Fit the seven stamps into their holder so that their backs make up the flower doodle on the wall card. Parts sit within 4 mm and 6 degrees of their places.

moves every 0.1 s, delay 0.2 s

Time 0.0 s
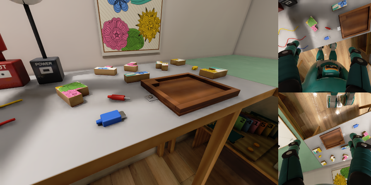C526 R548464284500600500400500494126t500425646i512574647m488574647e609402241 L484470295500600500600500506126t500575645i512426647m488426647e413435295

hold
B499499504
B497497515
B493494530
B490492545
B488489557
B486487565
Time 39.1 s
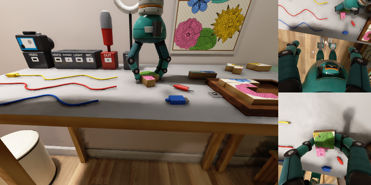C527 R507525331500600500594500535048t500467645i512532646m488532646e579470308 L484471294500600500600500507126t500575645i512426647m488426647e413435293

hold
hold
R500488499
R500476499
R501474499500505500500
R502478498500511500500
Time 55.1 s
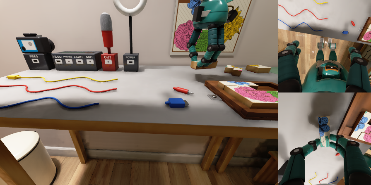C527 R547517336500600499531499405020t500482645i512519646m488518646e608464293 L484473293500600500600500506126t500575645i512426647m488426647e413437293

R505495498500483500500
R505496497500483500500
R505497497500483500500
R505498497500483500500e505495496
R505498496500482500500
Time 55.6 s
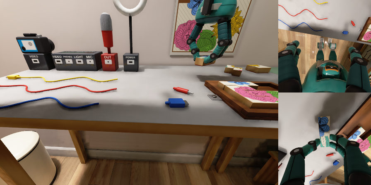C527 R550514334500600499560499420020t500482645i512519646m488518646e610463291 L484473293500600500600500506126t500575645i512426647m488426647e413437293

R505498496500482500500
R506499496500483500500
R506499496500483500500
R506499496500483500500
R506499496500483500500
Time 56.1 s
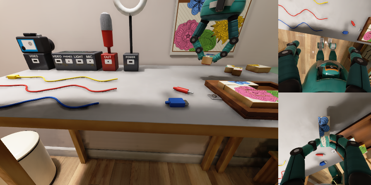C527 R552513332500600500583500444020t500482645i512519646m488518646e613461289 L484473293500600500600500506126t500575645i512426647m488426647e413436293

R506499497500483500500
R506499497500482500500
R505500496500482500500
R505500496500483500500
R506500496499483500500
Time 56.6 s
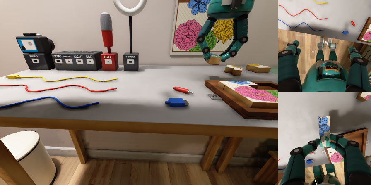C527 R556512330500600500597500474020t500482645i512519646m488518646e616461286 L484473293500600500600500506126t500575645i512426647m488426647e413437293

R506500496499483500500
R505500496500483500500
R505500496500483500500
R506500496500482500500
R506500496500483500500
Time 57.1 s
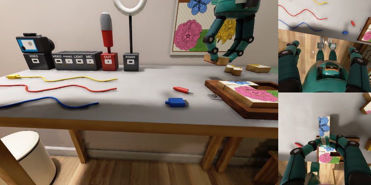C527 R558512328500600499600500507020t500482645i512519646m488518646e618461284 L484473293500600500600500506126t500575645i512426647m488426647e413437293

R506499496500483500500
R506499497500482500500
R506500497500483500500
R506500496500483500500e505495494
R506500496500483500500
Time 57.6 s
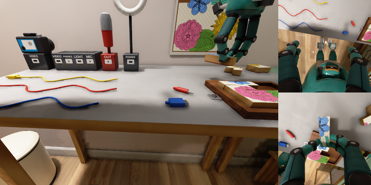C527 R562512326501600500592500540020t500482645i512519646m488518646e621460281 L484473293500600500600500506126t500575645i512426647m488426647e413437293

R506499496500483500500
R506499496500483500500
R506500497500483500500
R505500497500482500500
R505500496500483500500
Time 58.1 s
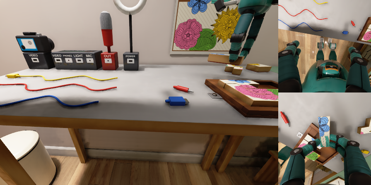C527 R565511324501600500574500567020t500482645i512519646m488518646e623457278 L484472293500600500600500506126t500575645i512426647m488426647e413436293

R506501496500483500500
R506501496500482500500
R505501496500482500500
R506500497499483500500
R506500497499483500500
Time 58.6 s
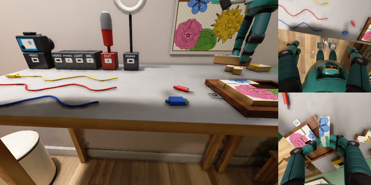C527 R568511322501600500548499588020t500482645i512519646m488518646e626457275 L484472293500600500600500506126t500575645i512426647m488426647e413436293

R506500496500483500500t500514495i500488496m500487496
R506501496500483500500
R507502495500485500500
R508504494500487500500
R507512494500492500500
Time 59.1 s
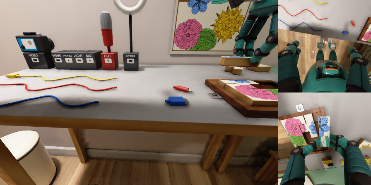C527 R571511320501600500517500599020t500481645i512519646m488518646e628456271 L484472293500600500600500506126t500575645i512426647m488426647e413436293

R506518496
R504514497
hold
R500500500
hold
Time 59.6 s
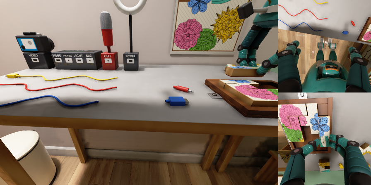C527 R575517317501600500505500600020t500481645i512519646m488518647e630456268 L484472294500600500600500506126t500575645i512426647m488426647e413436293

hold
R500501500
R500503500501500501500
R501504500
R501503500e500497499
R500504500
R499504501
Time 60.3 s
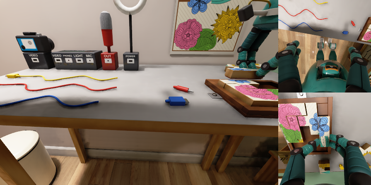C527 R575519317500600501505499600020t500481645i512519646m488518647e630456267 L484472293500600500600500506126t500575645i512426647m488426647e413436293

R499504500
R500503500
R500503499
R500503499
R501502499
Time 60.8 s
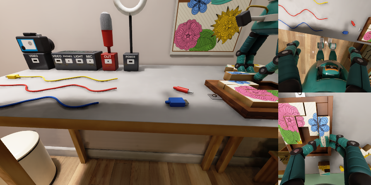C527 R575521317500600501505499600020t500481645i512519646m488518647e630456267 L484472293500600500600500506126t500575645i512426647m488426647e413436293

R501502499
hold
hold
hold
R499500499500499500500
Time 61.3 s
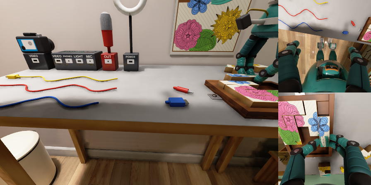C527 R575522317500600501505499600020t500481645i512519646m488518647e630457267 L484472293500600500600500506126t500575645i512426647m488426647e413436293

hold
R499501499
R499502499
R499502499
R499502500
R499502500
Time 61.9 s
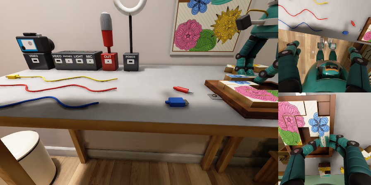C527 R575523317500600501504499600020t500481645i512519646m488518647e630457267 L484472293500600500600500506126t500575645i512426647m488426647e413436293

R499502501
hold
R500501500
hold
hold
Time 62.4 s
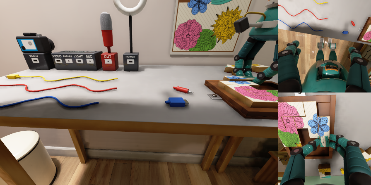C527 R574524317500600501504499600020t500481645i512519646m488518647e630458267 L484472293500600500600500506126t500575645i512426647m488426647e413436293

hold
Rt500507498i500494498m500494498
Rt500499500i500499500m500499500
Rt500499500i500502500m500502500
Rt500498500i500503500m500503500
Rt500497500i500504500m500504500
Rt500496500i500505500m500505500
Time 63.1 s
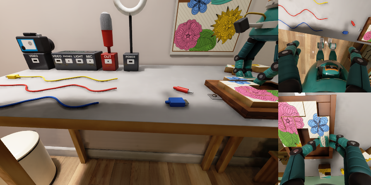C527 R574524317500600501504499600023t500479646i512519647m488519647e630458267 L484472293500600500600500506126t500575645i512426647m488426647e413436293

Rt500496500i500503500
Ri500502500
hold
hold
Rt500493500i500507500m500507500
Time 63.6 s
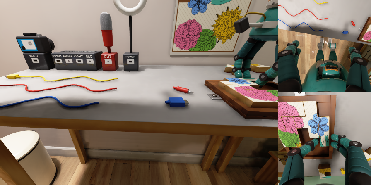C527 R574524317500600501504499600033t500474646i512524647m488525647e630458267 L484472293500600500600500506126t500575645i512426647m488426647e413436293

R501500499
R501500497t500493500i500507500m500507500
R500500495t500493500i500508500m500508500
R500500495t500494500i500507500
R501500496t500493500i500507500m500507500
R500500497i500505500
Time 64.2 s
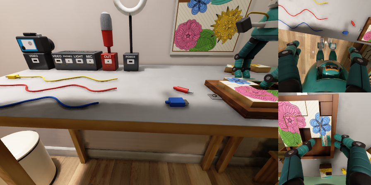C527 R574524315500600501504499600051t500465646i512533647m488534647e631457266 L484472293500600500600500506126t500575645i512426647m488426647e413436293

hold
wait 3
R499500500
R497500499
R495500499
R494500500
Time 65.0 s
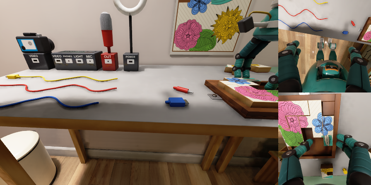C527 R574524314500600501504499600062t500460646i512539647m488539647e631457266 L484472293500600500600500506126t500575645i512426647m488426647e413436293

R494500501
R494500501
R494500500
R494500500
R494500500
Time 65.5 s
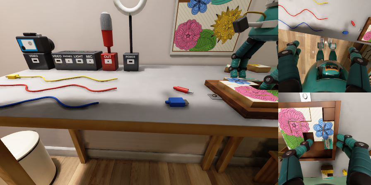C527 R571524314500600501504499600062t500460646i512539647m488539647e630458268 L484472293500600500600500506126t500575645i512426647m488426647e413436293

R494500501
R495500501
R497500501
R498500502
R499501502
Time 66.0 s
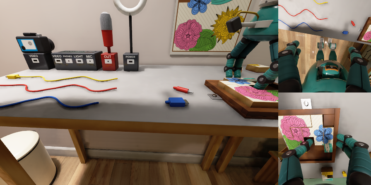C527 R568524314500600501504499600062t500460646i512539647m488539647e629460270 L484472293500600500600500506126t500575645i512426647m488426647e413436293

R500501502
R500500502
R500499502
hold
R500500501
